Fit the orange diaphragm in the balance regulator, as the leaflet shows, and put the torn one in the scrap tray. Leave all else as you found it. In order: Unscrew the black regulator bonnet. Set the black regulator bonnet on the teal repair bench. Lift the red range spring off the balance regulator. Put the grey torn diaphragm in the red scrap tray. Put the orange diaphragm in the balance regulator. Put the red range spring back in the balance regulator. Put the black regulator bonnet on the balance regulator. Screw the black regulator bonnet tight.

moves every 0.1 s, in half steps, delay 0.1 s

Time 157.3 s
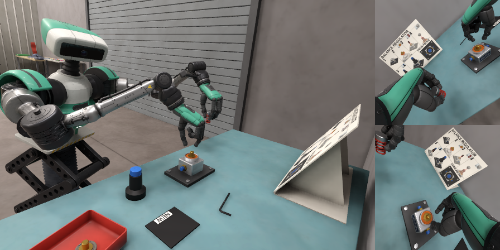C518 R506569419500600500600500495010t515529625i515565626m506543574r490541566l479539560e409552387 L525561476500600500430500572014t516469624i521440625m503440626r488447622l472445609e462548554

R498496499
hold
Lt499491498i499505499
hold
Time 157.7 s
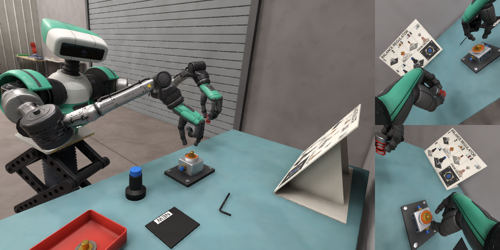C518 R505569419500600500600500495010t515529625i515565626m506543574r490541566l479539560e409552387 L525561476500600500430500572014t516469624i521440625m503440626r488447622l472445609e462548554

hold
Rt500495501i500507501m500501505r500499501
Rt500482502i500519502m499506525r499499516l501498506
Rt500468500i502531500m498530544r498512541l500502528
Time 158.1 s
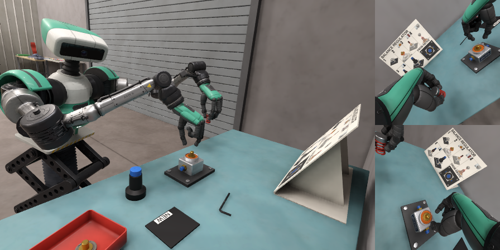C518 R505569419500600500600500495015t514526625i515569626m506543577r490540567l479539560e409552387 L525561476500600500430500572014t515470624i521441626m503440626r488447622l472445609e462548554

Rt501466498i505531498m498553543r496549553l497528546
Rt501475496i504519497m499550525r498565537l493558538
Ri504510497m500529507r499553513l494558515
Rt500496499m500517500r501521499
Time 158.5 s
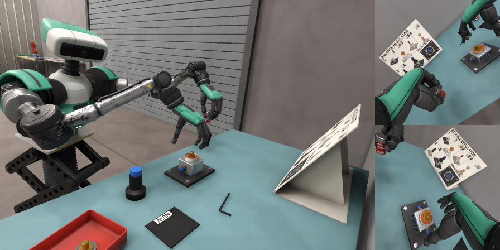C518 R505569419500600500600500495093t515490624i519601625m504595626r487592624l475578610e409552387 L525561476500600500430500572014t515470624i521441626m503440626r488447622l472445609e462548554

R498498499r500508498l499516494
Rl499508496
hold
R496500498t500504501i500499500m500495500r500494500l500499501
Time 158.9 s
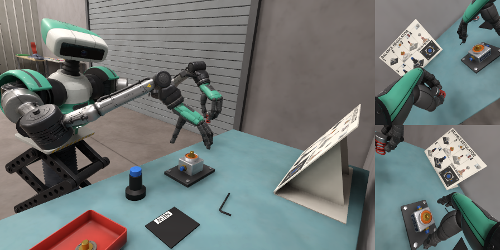C518 R505569419500600500600500495096t515488623i521601626m504606625r487606621l472603603e409552387 L525561476500600500430500572014t515470624i521441626m503440626r488447622l472445609e462548554

R492500494t500510501i500493500m500489500r500488500l500494504
R485498489t500513501i500492499m500488500r500487500l500492504
R479498483t500513500i500494499m500488500r500487500l500493504
R473500476t500512500i500493499m500488500r500487500l501494503
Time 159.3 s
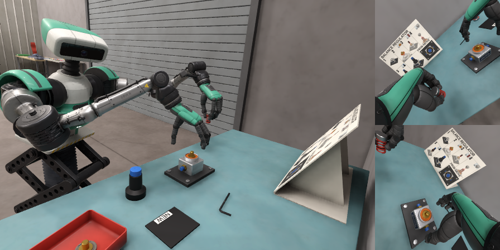C518 R503569417500600500600500495080t515499624i521592626m504595625r487594621l472597606e408552386 L525561476500600500430500572014t515470624i521441626m503440626r488447622l472445609e462548554

R466500471t500513500i500489500m500488500r500488500l501493503
R461498469t500507500i500489500m500490500r500495500l500489502 L499498497
R459498468t500505500i500495500m500495500r500497500l500490501 L497498492
R459500468t499500500i501500500m500500501l500495500 L493500486
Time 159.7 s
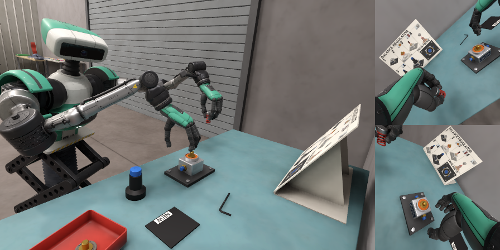C518 R496569411500600500600500495054t515512624i521581626m504581625r487581621l473586610e401554380 L525561475500600500430500572014t515470624i521441626m503440626r488447622l472445609e462548554

R459500468t500505500i500498500m500499500l500498500e458498472 L491500479
R459498468t500502500i500498500l500499500 L491500470
R459498468t500503500i500497500 L488498461
R460500466t500499500i500499500 L485500457
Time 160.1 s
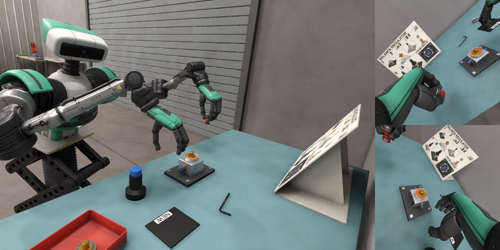C518 R487569404500600500600500495050t515515624i521580626m504580625r487580621l473582609e392554374 L523561470500600500430500572014t515470624i521441626m503440626r488447622l472445609e463548551

R460500466 L485500457
R459498468t500499500 L485500457
R459498468 L485498457
R460500466 L485498457
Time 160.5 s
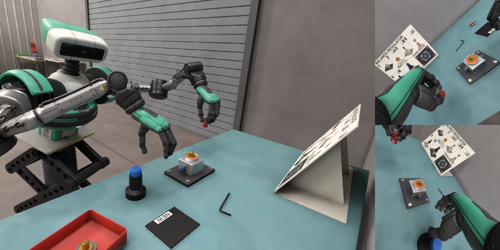C518 R478569397500600500600500495050t515514624i521579626m504580625r487580621l473582609e383554370 L520562460500600500430500572014t515470624i521441626m503440626r488447622l472445609e463548545

R460500466 L485500457
R463500470 L484502459
R468498474 L484500459
R472498478 L487498458
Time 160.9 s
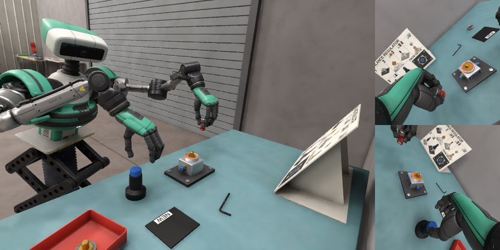C518 R470569390500600500600500495050t515514624i521579626m504580625r487580621l473582609e373554366 L517562451500600500430500572014t515470624i521441626m503440626r488447622l472445609e463547538

R481498483 L487498458
R487500490 L484500459
R493500497 L484500459e494488472
L487500458
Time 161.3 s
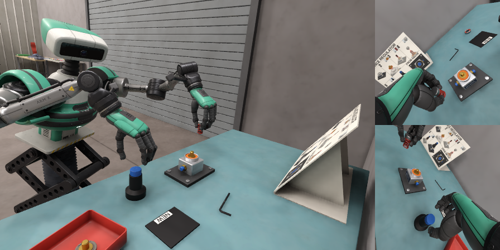C518 R466569387500600500600500495050t515514624i521579626m504580625r487580621l473582609e367553365 L514562442500600500430500572014t515470624i521441626m503440626r488447622l472445609e462546531

R500498500 L485498457
L483502456
L485500457
L485500457
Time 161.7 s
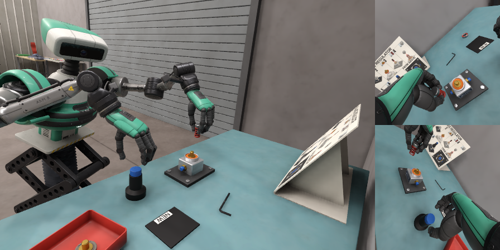C518 R466569387500600500600500495050t515514624i521579626m504580625r487580621l473582609e367553365 L511562432500600500430500572014t515470624i521441626m503440626r488447622l472445609e460543523

L485498457
L486500460
L488506465
L491514475
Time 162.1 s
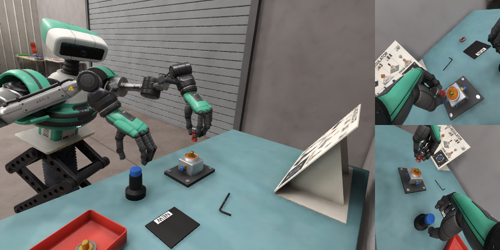C518 R466569387500600500600500495050t515514624i521579626m504580625r487580621l473582609e367553365 L508562424500600500430500572014t515470624i521441626m503440626r488447622l472445609e457542514

L495522487
L498524495
L500520500
L500512500
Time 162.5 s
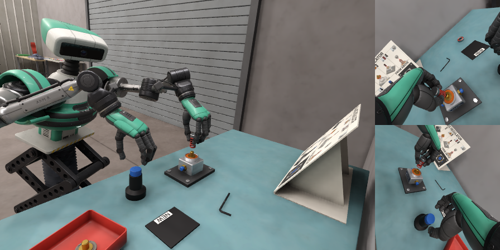C518 R466569387500600500600500495050t515514624i521579626m504580625r487580621l473582609e367553365 L507567420500600500430500572014t515470624i521441626m503440626r488447622l472445609e456543512

hold
hold
hold
L499500502
hold
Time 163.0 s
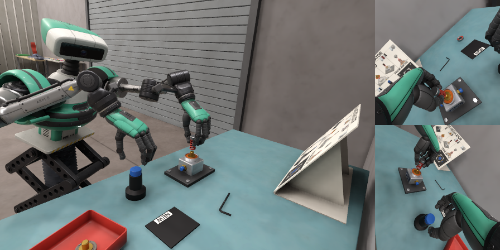C518 R466569387500600500600500495050t515514624i521579626m504580625r487580621l473582609e367553365 L507569420500600500430500572014t515470624i521441626m503440626r488447622l472445609e456544512

L499502502
hold
L500504500
L500504500
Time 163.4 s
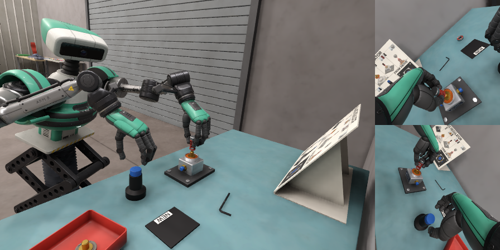C518 R466569387500600500600500495050t515514624i521579626m504580625r487580621l473582609e367553365 L507569421500600500430500572014t515470624i521441626m503440626r488447622l472445609e457545512

L500506500
L499504502
L499504502
L500504500
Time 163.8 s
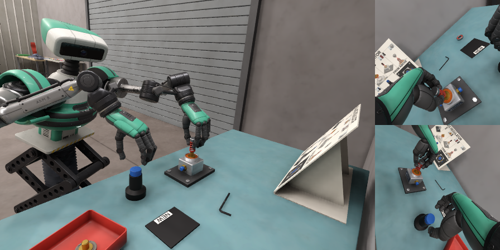C518 R466569387500600500600500495050t515514624i521579626m504580625r487580621l473582609e367553365 L507571421500600500430500572014t515470624i521441626m503440626r488447622l472445609e457546513

L500506500
L500506500
L499506502
L499506502
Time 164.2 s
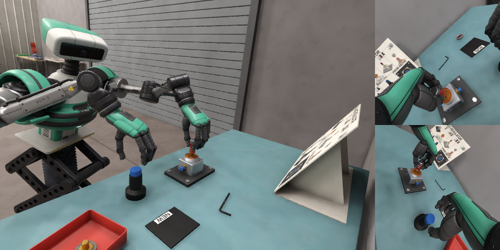C518 R466569387500600500600500495050t515514624i521579626m504580625r487580621l473582609e367553365 L507572420500600500430500572014t515470624i521441626m503440626r488447622l472445609e457546513

L499506502
L498504499
L498504499t498491497m502506497
L500506500
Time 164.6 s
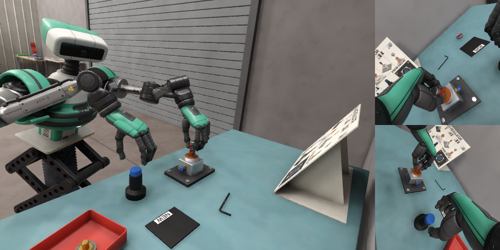C518 R466569387500600500600500495050t515514624i521579626m504580625r487580621l473582609e367553365 L507574420500600500430500572014t515470624i521441626m503440626r488447622l472445609e457547513

L499506502
L499504502
L500504500t501492498i500503499m500506498
L500504500t501493499
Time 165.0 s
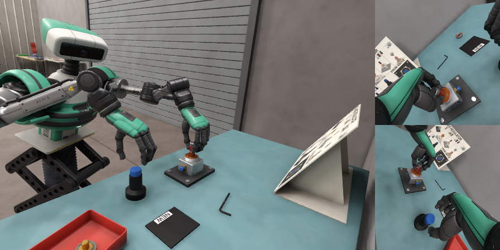C518 R466569387500600500600500495050t515514624i521579626m504580625r487580621l473582609e367553365 L507575421500600500430500572015t514470624i521441626m505440626r488447622l472445609e457548514

L499504502
L500498500t501491498
hold
L500500500
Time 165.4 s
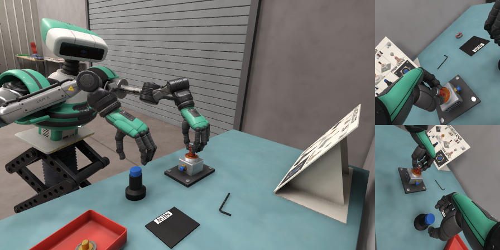C518 R466569387500600500600500495050t515514624i521579626m504580625r487580621l473582609e367553365 L507575420500600500430500572015t514471624i521441625m504440626r488447622l472445609e457548513

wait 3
Lt500493498m500504498
Lt500498500i500501500m500501500
Lt500501500i500499500m500499500r500499500l500499500
Lt500501500i500498500m500499500r500498500l500498500
Lt500502500i500498500m500498500r500497500l500497500
L499500502t500502500i500497500m500497500r500497500l500497500
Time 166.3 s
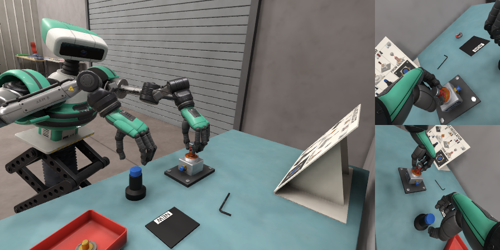C518 R466569387500600500600500495050t515514624i521579626m504580625r487580621l473582609e367553365 L507575420500600500430500572018t515472624i521440626m504439626r488446622l472444609e457548513

Lt500505500i500493500m500493500r500493500l500493500
Lt500509500i500488500m500488499r500483500l500485500
Lt501510500i500487500m500488499r500485500l500482500
Lt501506500
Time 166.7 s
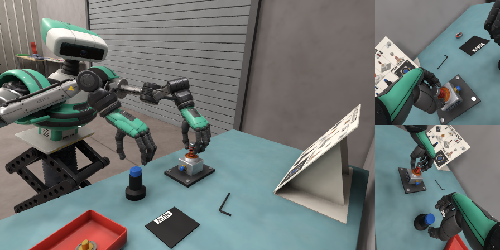C518 R466569387500600500600500495050t515514624i521579626m504580625r487580621l473582609e367553365 L507575421500600500430500572034t514479625i521430626m504429626r488433622l472432610e457548514

Lr500493500l500492499
hold
hold
hold
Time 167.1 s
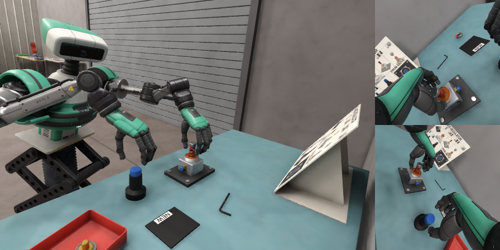C518 R466569387500600500600500495050t515514624i521579626m504580625r487580621l473582609e367553365 L507575421500600500430500572045t515483624i521424626m504424625r488424622l472421609e457548514

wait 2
L500492500
L500484500
L500476500
L499468502
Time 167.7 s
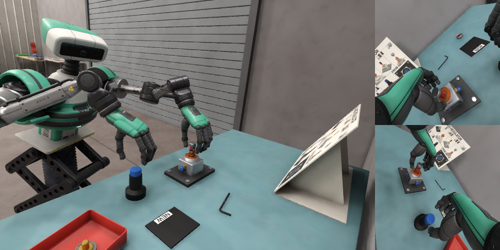C518 R466569387500600500600500495050t515514624i521579626m504580625r487580621l473582609e367553365 L507573421500600500430500572045t515483625i521424626m504424625r488424622l472421609e457548513

L499462502
L499458502e497468497
L501458507e499464502
L505464515e503474510
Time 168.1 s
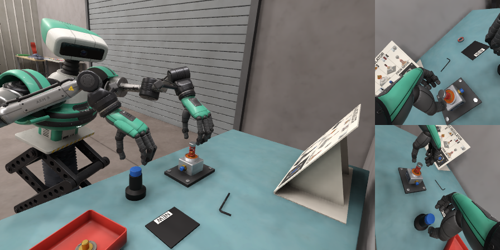C518 R466569387500600500600500495050t515514624i521579626m504580625r487580621l473582609e367553365 L507565421500600500430500572045t515483625i521424626m504424625r488424622l472421609e456543512

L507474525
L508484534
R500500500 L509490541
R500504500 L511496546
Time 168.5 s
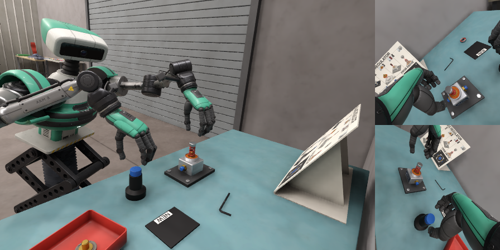C518 R466569387500600500600500495050t515514624i521579626m504580625r487580621l473582609e367553365 L509560427500600500430500572045t515483625i521424626m504424625r488424622l472421609e458539516

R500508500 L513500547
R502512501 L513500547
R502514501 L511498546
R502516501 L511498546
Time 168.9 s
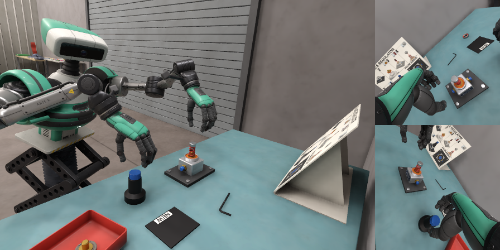C518 R467571386500600500600500495050t515514624i521579626m504580625r487580621l473582609e367553365 L512560437500600500430500572045t515483625i521424626m504424625r488424622l472421609e461542525

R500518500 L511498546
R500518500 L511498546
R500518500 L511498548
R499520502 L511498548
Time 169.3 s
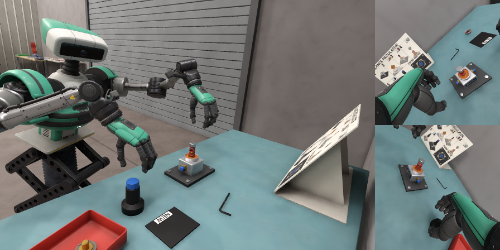C518 R467575386500600500600500495050t515514624i521579626m504580625r487580621l473582609e366554365 L514559447500600500430500572045t515483625i521424626m504424625r488424622l472421609e463544534

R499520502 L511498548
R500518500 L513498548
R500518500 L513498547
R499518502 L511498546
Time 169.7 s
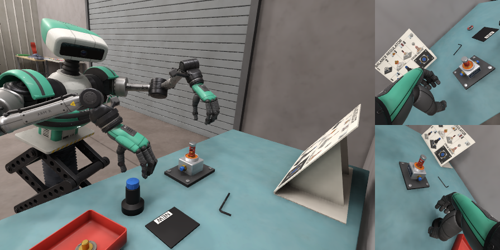C518 R467579387500600500600500495050t515514624i521579626m504580625r487580621l473582609e365555365 L517559457500600500430500572045t515483625i521424626m504424625r488424622l472421609e463546542

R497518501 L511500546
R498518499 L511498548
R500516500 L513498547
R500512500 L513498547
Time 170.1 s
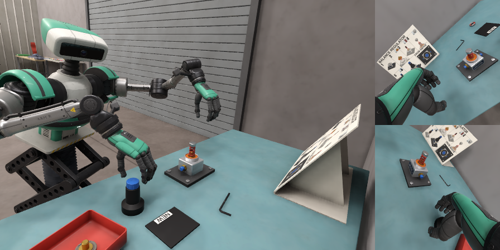C518 R467583387500600500600500495050t515514624i521579626m504580625r487580621l473582609e364556365 L519559467500600500430500572045t515483625i521424626m504424625r488424622l472421609e463547549

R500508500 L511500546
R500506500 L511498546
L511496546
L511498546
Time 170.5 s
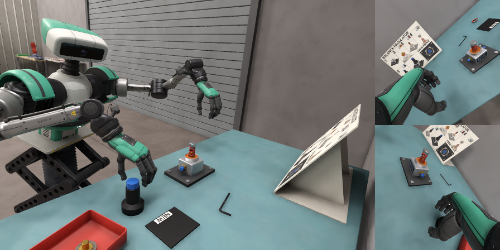C518 R467585387499600500600501495050t515514624i521579626m504580625r487580621l473582609e363556365 L522559477500600500430500572045t515483625i521424626m504424625r488424622l472421609e462548556

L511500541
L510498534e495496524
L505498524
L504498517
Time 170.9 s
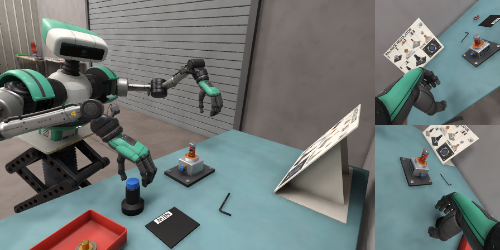C518 R467585387500600500600500495050t515514624i521579626m504580625r487580621l473582609e363557365 L524559486500600500430500572045t515483625i521424626m504424625r488424622l472421609e461549561

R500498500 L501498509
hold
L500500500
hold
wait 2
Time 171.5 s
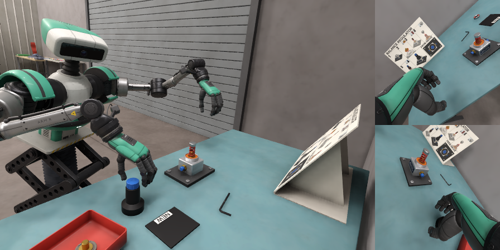C518 R467585387500600500600500495050t515514624i521579626m504580625r487580621l473582609e363557365 L525559487500600500430500572045t515483625i521424626m504424625r488424622l472421609e460549563

R503500499t500497500i500503500m500502500r500502500l500503500
R506500496
R508498492m500502500
R508498490
R504498484
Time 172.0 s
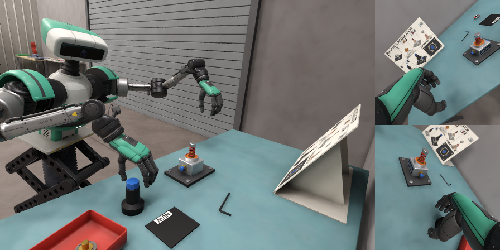C518 R468585386499600500600501495055t515512624i521582626m504582625r487582621l472585609e364557365 L525559487500600500430500572045t515483625i521424626m504424625r488424622l472421609e460549563

R502500479
R499500476
R497498475
R497498475
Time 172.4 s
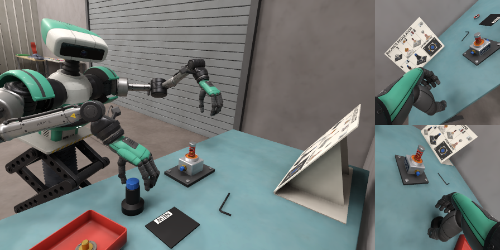C518 R469585382500600500600500495055t515511624i521582626m504582625r487582621l472585609e364557365 L525559487500600500430500572045t515483625i521424626m504424625r488424622l472421609e460549563

R499500476
R499500476
R498500478
R498500480
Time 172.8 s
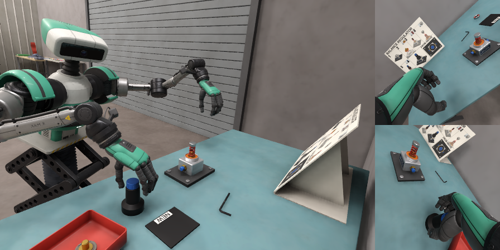C518 R469585376500600500600500495055t515511624i521582626m504582625r487582621l472585609e363557365 L525559487500600500430500572045t515483625i521424626m504424625r488424622l472421609e460549563

R499500482
R499498487
R499498491
hold
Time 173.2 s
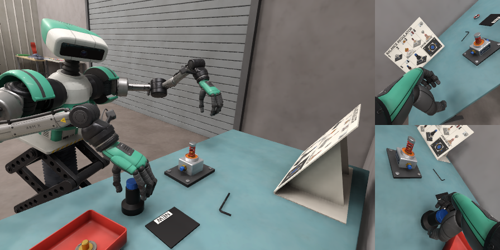C518 R468585373499600500600501495055t515511624i521582626m504582625r487582621l472585609e363556365 L525559487500600500430500572045t515483625i521424626m504424625r488424622l472421609e460549563

hold
hold
R500500500t500506500i500494500m500494500r500494500l500495500
Rt500512500i500489500m500489500r500489500l500489500
Rt500512500i500488500m500488500r500488500l500489500
